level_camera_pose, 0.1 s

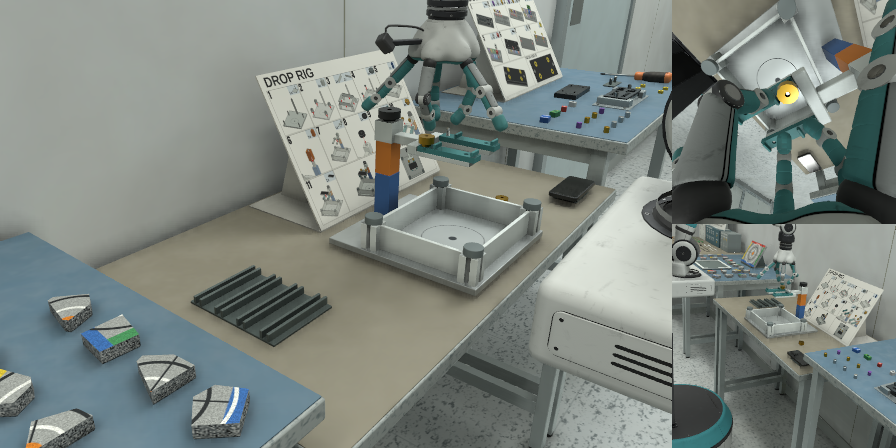R 162 243 920, 0 100 0, 56 0 83, 44, tips 0 -30 147, 111 -36 131, 18 25 147, -18 25 146, -113 -37 129. Base. Camera 471, 0 42 91, 100 0 0
R540561480500600500556500583044t500500500i500500500m500500500r500500500l500500500 B500500500

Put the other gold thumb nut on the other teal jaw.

R544559480500600500550500587044i503499497
